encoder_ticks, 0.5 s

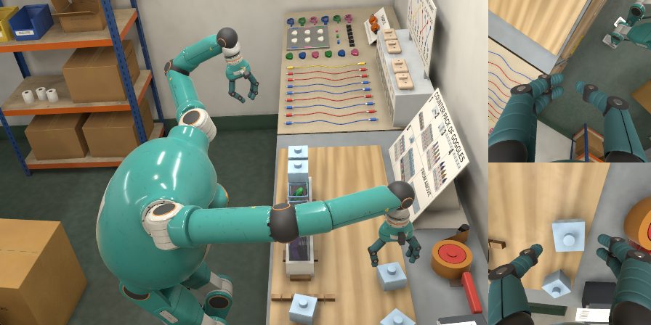R joints 122 44 -99 44 114 -87 10, 669 -201 99, 0 0 -100, 97 24 0, 84, tips 0 -51 145, 12 50 147, -12 50 147. L joints 126 140 -58 130 -53 111 -122, 228 422 268, 18 0 -98, -85 -50 -16, 16, tips 0 17 145, 12 -16 146, -12 -16 147. Torso joints 409. Base. Camera 464 -1205 1220, -13 79 -60, 99 9 -11
3441,2546,923,2553,3347,1057,2165,84,0,-51,145,12,50,147,-12,50,147,3476,3635,1390,3529,1445,3311,660,16,0,17,145,12,-16,146,-12,-16,147,409,0,0,2048

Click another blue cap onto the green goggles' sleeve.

3399,2554,929,2591,3326,1104,2184,82,0,-49,145,12,48,147,-12,48,147,3477,3637,1390,3529,1445,3311,659,16,0,17,145,12,-16,146,-12,-16,146,409,0,0,2048
